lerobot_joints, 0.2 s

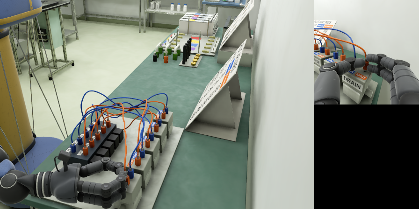R joints 35 55 -48 47 9 44 153, 977 -746 117, 92 40 -1, 40 -91 9, 2, tips 0 -15 160, 15 8 160, -15 12 162. Torso joints 848. Camera 1176 -1233 622, -22 84 -49, 97 26 2
{"j1.pos": 35.0, "j2.pos": 55.3, "j3.pos": -48.4, "j4.pos": 47.2, "j5.pos": 9.1, "j6.pos": 43.9, "j7.pos": 153.0, "grip.pos": 2, "thumb_x.pos": 0.0, "thumb_y.pos": -15.0, "thumb_z.pos": 159.9, "index_x.pos": 15.2, "index_y.pos": 8.0, "index_z.pos": 160.3, "middle_x.pos": -15.2, "middle_y.pos": 11.8, "middle_z.pos": 161.5, "t1.pos": 847.5}

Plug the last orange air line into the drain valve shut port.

{"j1.pos": 34.9, "j2.pos": 55.1, "j3.pos": -48.4, "j4.pos": 46.9, "j5.pos": 9.1, "j6.pos": 44.0, "j7.pos": 152.9, "grip.pos": 0, "thumb_x.pos": 0.0, "thumb_y.pos": 4.8, "thumb_z.pos": 146.8, "index_x.pos": 15.2, "index_y.pos": -6.0, "index_z.pos": 151.3, "middle_x.pos": -15.2, "middle_y.pos": -5.8, "middle_z.pos": 151.0, "t1.pos": 847.5}
